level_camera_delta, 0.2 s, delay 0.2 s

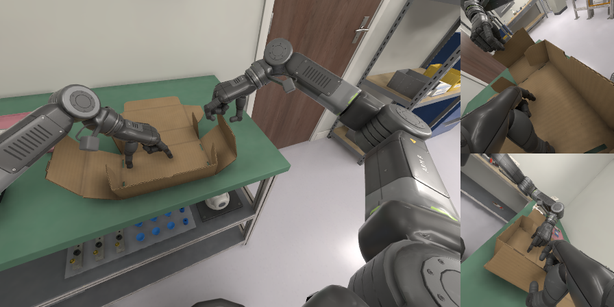R 3 330 442, -23 97 -8, -91 -24 -34, 28, tips 16 17 107, 16 76 108, 6 44 73, -10 40 66, -21 39 59. L -196 429 368, 0 100 1, -91 0 -41, 69, tips 15 10 123, 15 -103 124, 7 -44 74, -10 -40 66, -21 -39 59. Base. Head -32 38. Camera 443, 6 72 69, 100 -9 0

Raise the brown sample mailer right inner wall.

R523469514504500487500t500501500i500500500m500500502r500500499l500500500 L497514498498500504485t501497500i501511503m500500500r500500500l500500500 B500500500
